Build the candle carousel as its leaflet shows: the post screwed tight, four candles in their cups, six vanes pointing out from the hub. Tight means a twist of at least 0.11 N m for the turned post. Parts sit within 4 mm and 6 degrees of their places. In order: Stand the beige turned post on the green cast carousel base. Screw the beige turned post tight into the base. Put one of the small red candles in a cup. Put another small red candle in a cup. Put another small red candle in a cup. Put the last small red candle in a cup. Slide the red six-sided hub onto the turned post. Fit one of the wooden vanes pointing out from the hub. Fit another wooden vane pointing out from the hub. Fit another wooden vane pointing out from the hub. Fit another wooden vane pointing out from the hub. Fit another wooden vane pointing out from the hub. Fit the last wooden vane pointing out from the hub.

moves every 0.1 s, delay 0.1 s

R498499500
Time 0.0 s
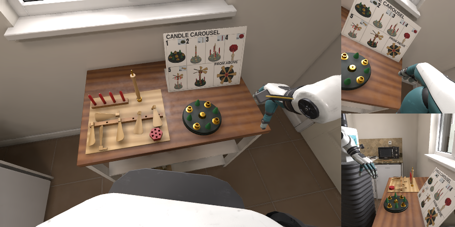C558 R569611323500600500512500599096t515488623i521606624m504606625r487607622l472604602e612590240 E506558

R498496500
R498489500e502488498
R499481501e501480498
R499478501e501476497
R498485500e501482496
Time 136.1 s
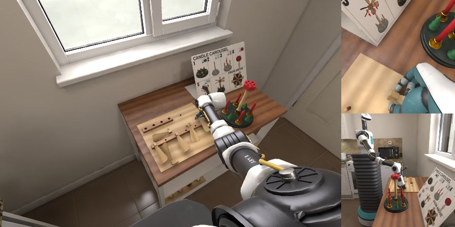C549 R539683406441581505571549550012t515527624i515565625m507544574r490540566l478539559e544610312 E472549

hold
Rt500504500
Rt500504500i501495500
Rt500505500i501495500
Ri501495500
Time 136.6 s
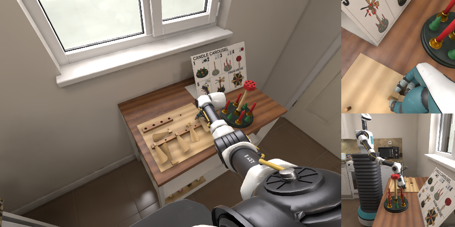C549 R539683407441581505571549550004t515532624i516560626m507544574r490541566l478539559e544610313 E472549

Ri500496500
Rt500504498i500495498
Rt500508497i501491496m500500497r500500497l501500498
Rt501510496i502490496
R499493499t501511497m500500497r500500497l501500497
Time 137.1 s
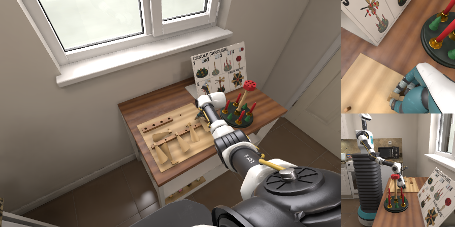C549 R539683407441581505571549550001t515534624i516556625m507544572r490541564l479540558e544610313 E472549

R498485499t501510497m500500497r500500497
R499479499m500500497l500500498
R499477499m500500497r500500497l500500498
R500481499
R500489498m500500497r500501497l500501498
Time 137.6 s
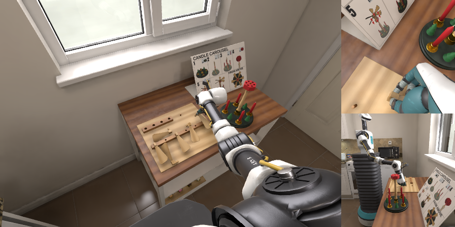C549 R539675407441581506572549550001t515534624i516557625m507544568r490540560l479540555e546611311 E472549

R499496498
Rm500500497r500501497l500501498
hold
R500497499m500501498r500501498l500501498
R501492499
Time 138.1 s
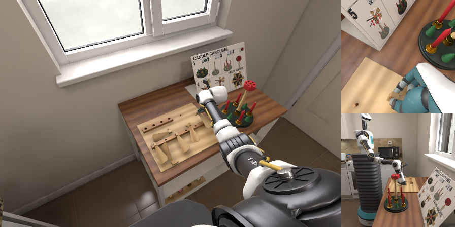C549 R539674407441581506572549550001t515534624i516557625m507544564r490541557l478541552e547611310 E472549

R502484498500501499500
R505470498501502498500
R508456498501502497500
R510444499501502497500
R510437500501503497500
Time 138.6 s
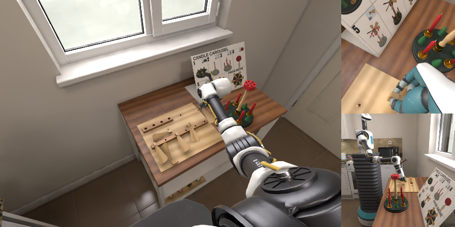C549 R541661407444582508574546549001t515535624i516557625m507545563r490542556l478542551e552611308 E472549

R511434500502503496500
R512436501502503496500
R514437501501504496500
R517436500502505495500
R529443499504508491500
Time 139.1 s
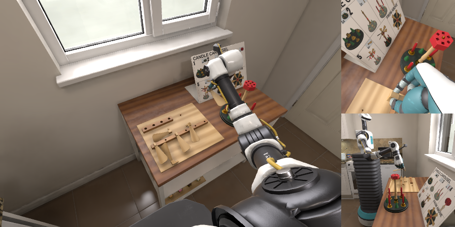C549 R548628408451586514581539545001t515535624i516557625m507545563r490542556l478542551e561605312 E472549

R541456498505511486500
R552473499507515483500
R557488500508517481500
R560500500509517480500
R559506500509517480500
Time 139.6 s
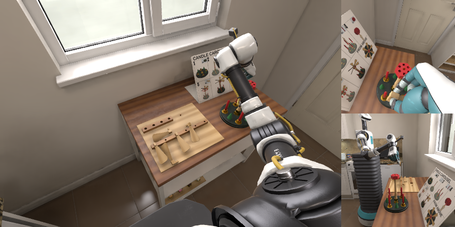C549 R574614409481593533596510526001t515535624i516557625m507545563r490542556l478542551e568599313 E472549

R552512500508515482500
R541516500506513485500
R527515499504509489500
R516510499503505493500t502509498r499501500
R508504499502503497500
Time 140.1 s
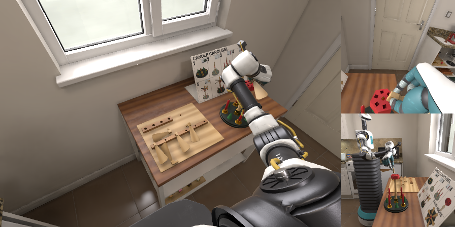C549 R597620409514589543598483504001t515535624i516557625m507545563r490542556l478542551e570601309 E472549

R502500498501501499500
hold
hold
hold
R499500498498498500500
R498501496497496499500
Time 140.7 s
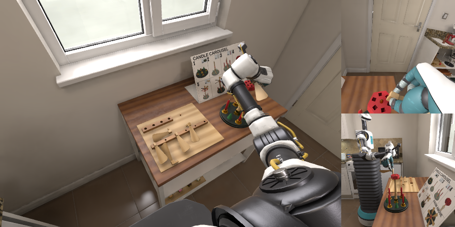C549 R599621409516588544598481502002t516534624i516557625m507545563r490543556l478542551e571602309 E472549

R498501496
R498501497
R498500498
R498500498
R498500497
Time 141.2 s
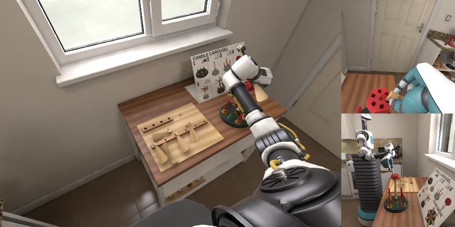C549 R598622409515589542598480506002t516534624i516557625m507545563r490543556l478542551e572603307 E472549

R498500497499500501500
R500498499495502504500
R501497502491504507500
R502497504488503510500
R503498504488501510500
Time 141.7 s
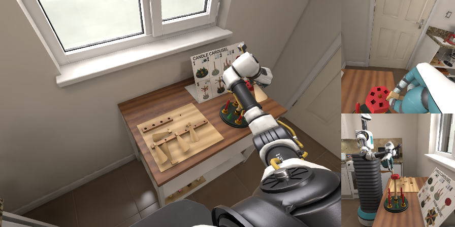C549 R598623408511593536599486505002t516534624i516557625m507545563r490543556l478542551e569601311 E472549

R503498502491498508500
R502499501494497505500
hold
R500498498
R499498498500500500500
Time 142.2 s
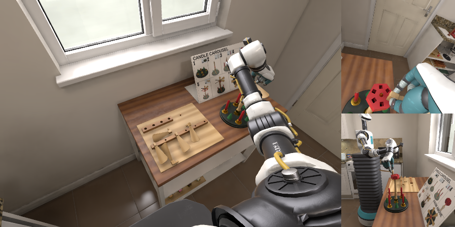C549 R599624410499598522600499507002t516534624i516557625m507545563r490543556l478542551e566595318 E472549

hold
hold
R500502498
R500505498499501500500
R499507499
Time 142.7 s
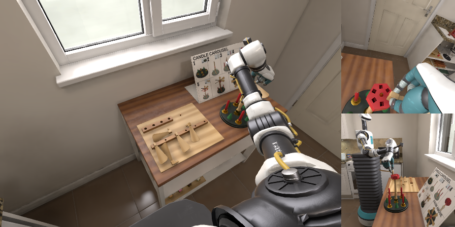C549 R599624410499598522600499507002t516534624i516557625m507545563r490543556l478542551e566595318 E472549

R499505499
R499503499500501499500
R499500498
hold
hold
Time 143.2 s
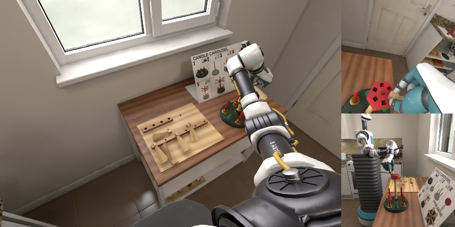C549 R599627410500598521600499506002t516534624i516557625m507545563r490543556l478542551e564595318 E472549

hold
R499498499t500505499i500496499
R499497499t499500500i500500501
Rt500498500i500502500
R499497499t500496500i500503499
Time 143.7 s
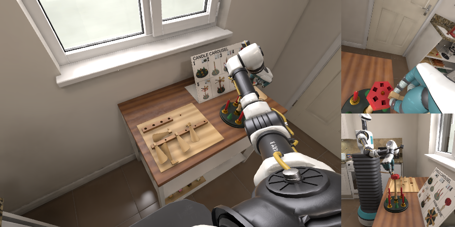C549 R599627410500598521600499506003t515534625i516558626m507545563r490543556l478542551e564595318 E472549

R499491499
R497484499500498500500
R488476503499492499500t500500499i499502500m500498503r500499502l501498502
R477476506497484498500t500501500i499502501m500499503r500498506l501497503
R467493504492477499500m499499507r500499504l500499504
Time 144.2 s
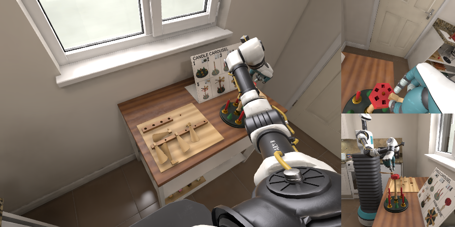C549 R596620411499598520599498514007t515531624i516561625m507544565r490542557l478541552e564594319 E472549

R462513499487473501500i500501500l500499503
R460526493484472502500r500500502
R460530489483472503500m500500502l501500502
R460529487483472503500m500500502r500500502l501500502
R460527486484471503500m500500502r500500502
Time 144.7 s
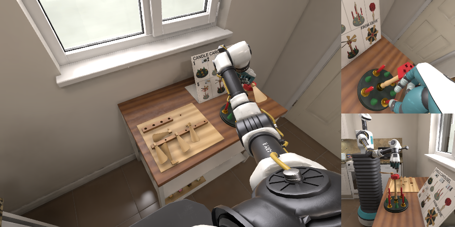C549 R576630408493599492581510557007t515531625i516563625m506543571r490541562l478539556e558598319 E472549

R460526484485470503500m500500502r500500502l500500502
R461525483487470504500m500500502r500500502
R462523482488469504500l500500502
R462523482488469504500r500499501
R463521483489469504500
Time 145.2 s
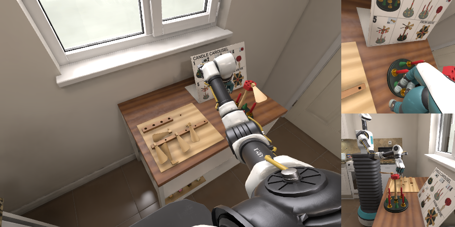C549 R556644399500594465539532586007t515531625i516563625m506543574r490541565l478539559e552604316 E472549

R463519482490469505500r500499501
R463519480491468506500
R463518480492468506500
R466516481493469506500
R467515482494469507500
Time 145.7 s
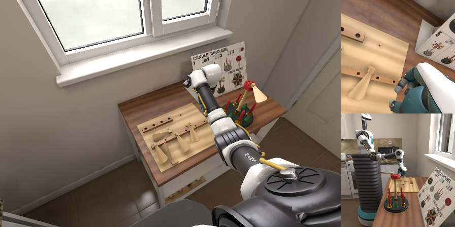C549 R538655390516587454485548586007t515531625i516563625m506543574r490540566l478539560e544609314 E472549

R467514481495468508500
R467513480497468508500
R466512479498468509500
R465511479498468510500
R466510480499469510500
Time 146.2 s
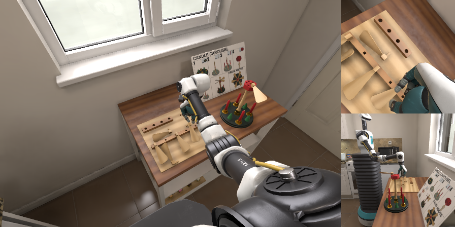C549 R521663381528588461434547559007t515531625i516563625m506543574r490540566l478539560e537613310 E472549

R465510480500469511500
R465509480501469512500
R465508479502469512500
R464507479503470513500
R463507478504470514500
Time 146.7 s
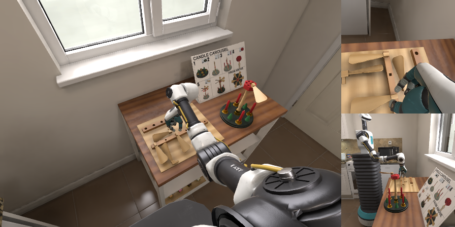C549 R503669372528594479406531513007t515531625i516563625m506543574r490540566l478539560e530617306 E472549

R463505479505470515500
R464504480505472515500
R466502480505474515500
R469501481505477514500
R476500485505483511500
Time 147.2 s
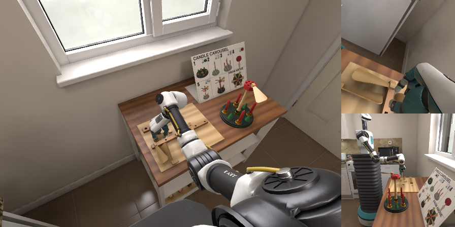C549 R484672363508600498407506465007t515531625i516563625m506543574r490540566l478539560e523619301 E472549

R485500490503489507500
R493499495
hold
R500498499500500500500
hold
hold
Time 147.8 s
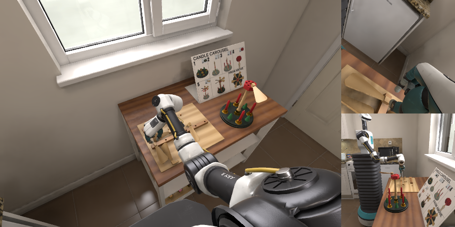C549 R478672360499600502412500452007t515531625i516563625m506543574r490540566l478539560e521620299 E472549

hold
hold
R500500499
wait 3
R500503499t500495500i500504500
R500509500
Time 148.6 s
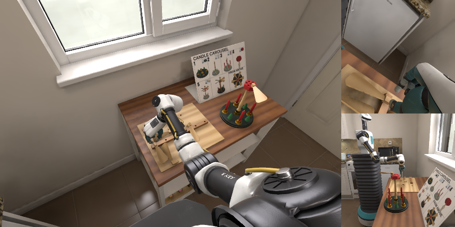C549 R478673360499600502412500452007t515531625i516563625m506543574r490540566l478539560e521620299 E472549

R500515500
R499517500501500500500
R500516499
R499512499
R499506498
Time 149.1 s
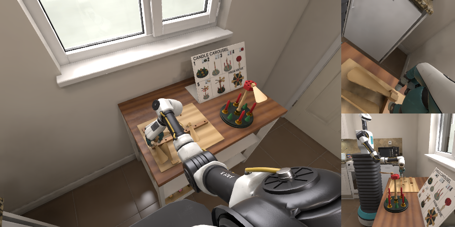C549 R478681361499600502412500452014t515526625i516567625m506543574r490540566l478539560e520619300 E472549

hold
hold
R500498499
hold
Rt500507500i500496500
hold
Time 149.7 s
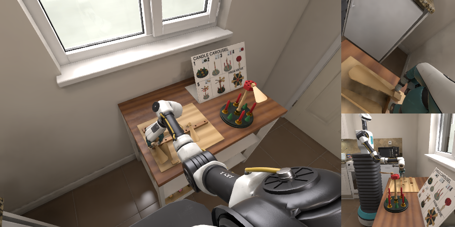C549 R478682360499600502412500452014t515526625i516567625m506543574r490540566l478539560e520619300 E472549

Ri500496500
Rt500505500i500496500
Rt500505500i500496500
Ri500495500
Rt499501500i500495500
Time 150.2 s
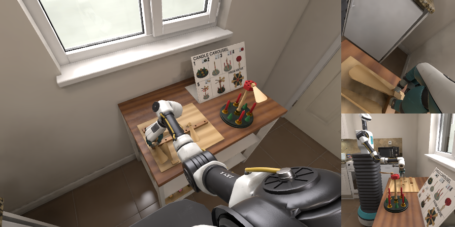C549 R478682361499600502412500452002t515535625i516561626m506543574r490540566l478539560e520619300 E472549

Rt500503499i500497499
Rt500508497i501494497m500500498r500500498l501500498
Rt501512496i501491497m500500497r500500497
R499494499m500500497l501501497
R499486499i502491497m500500497r500500497
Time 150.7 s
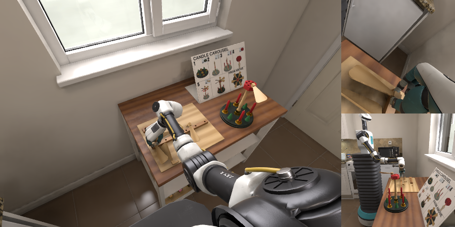C549 R478682360499600502412500452000t515537624i516559625m506544572r490540564l479539558e520619300 E472549

R500480499m500500497r500500497l501500497
R500478499m500500497l500500498
R500483498i501491497m500500497r500500497l500500498
R500491498m500500497l500500498
R500497499m500500497r500501497l500501498
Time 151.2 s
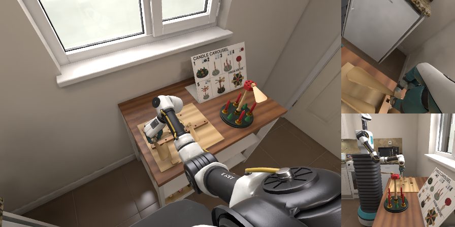C549 R478674360499600502412500452000t515537624i516559625m506544567r490540560l479540554e521620299 E472549

hold
Rm500500497r500501498l500501498
R500497499
R501491501500501500500
R504484504500503501500m500501499r500501499l500501499
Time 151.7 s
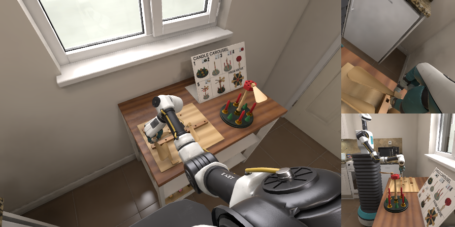C549 R478674361499600502412500452000t515537624i516559625m506544563r490541557l478541552e521620299 E472549

R508471509500507501500
R512460514500510502500
R514449518500512502500r499502499
R516442520499513502500
R517437521499514503500
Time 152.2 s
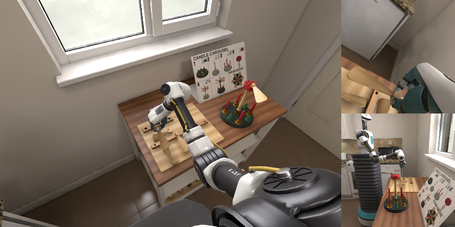C549 R484655368497600503406498467000t515537624i516559625m506545563r490543556l478542551e528619302 E472549

R517436521500514503500
R517437521500514502500
R518440521499515502500
R525447524499520503500
R534455526500524505500
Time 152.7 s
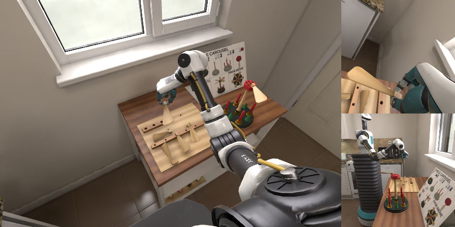C549 R493623380493600503400493493000t515537624i516559625m506545563r489543556l478542551e541610313 E472549

R544470526500528505500
R552483526500532506500
R554494524500533506500
R554498524500533506500
R552499524500532506500
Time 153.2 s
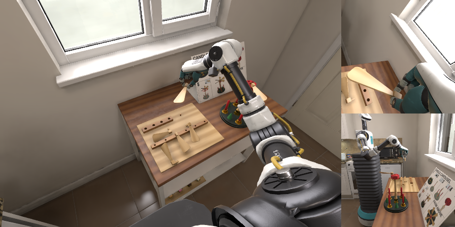C549 R518613393486599508412484545000t515537624i516559625m506545563r489543556l478542551e568600312 E472549

R552499525500533505500
R551498524500534505500
R550499524500533505500t502510497
R551499525500533505500
R551499525500533505500
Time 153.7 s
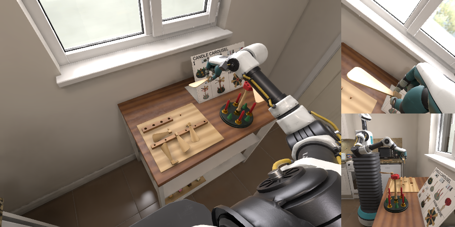C549 R545613407484597516454478586000t515537624i516559625m506545563r489543556l478542551e588590304 E472549

R554502523500534505500
R556506518500533505500
R559509512500533505500
R560511507500533505500
R556512503499530505500
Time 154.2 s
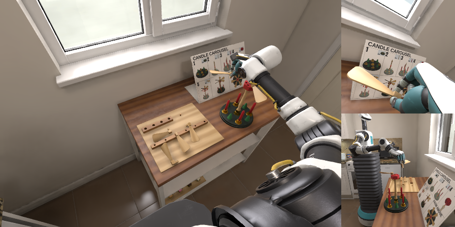C549 R574616417486596525513476596000t515537624i516559625m506545563r489543556l478542551e591587302 E472549

R547512500499525504500
R533509499500519502500
R520505498500512501500
R508501498500506500500
hold
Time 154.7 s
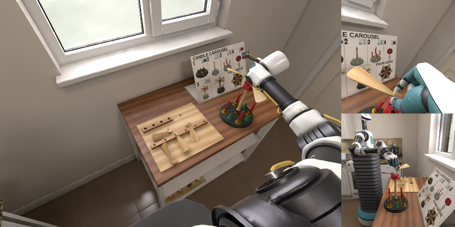C549 R593620418490595529546479586000t515537624i516559625m506545563r489543556l478542551e592587301 E472549

hold
hold
hold
R499501498500499500500
R498503497
R498502497500499501500
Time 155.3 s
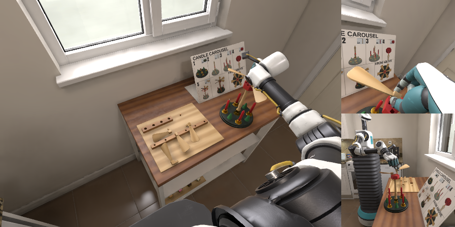C549 R593621417490595529546479586000t515537624i516559625m506545563r489543556l478542551e591588301 E472549

R498500497
R500500497
R500500497499500499500
R500499500495498497500
R499499502489496496500
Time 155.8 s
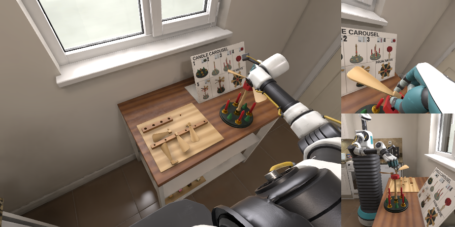C549 R593622417490596528546480587000t515537624i516559625m506545563r489543556l478542551e592587300 E472549

R497500505486497495500
R495500505485499494500
R495501504488501495500
R496500502493503496500
R498499500497502498500
